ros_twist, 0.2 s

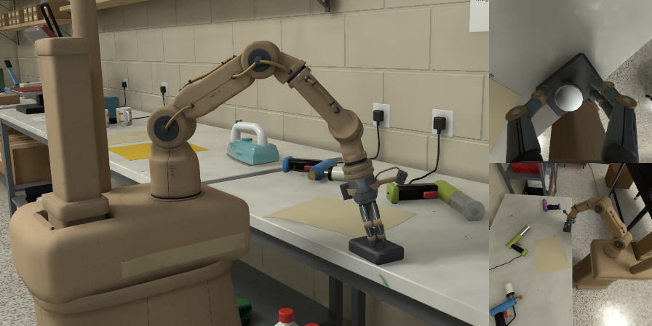R 370 -277 48, 20 -18 -96, -67 -75 0, 54, tips 0 -35 122, 10 34 123, -10 34 123. Camera -465 -1129 445, 51 83 -20, 85 -53 -4

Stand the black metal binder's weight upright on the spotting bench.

twist: {linear: {x: 0.001, y: 0.000, z: -0.004}, angular: {x: 0.00, y: 0.00, z: 0.00}}
gripper: {position: 0.050}
thumb: {thumb_x: 0.000, thumb_y: 0.015, thumb_z: 0.000}
index: {index_x: 0.000, index_y: -0.017, index_z: 0.000}
middle: {middle_x: 0.000, middle_y: -0.017, middle_z: 0.000}
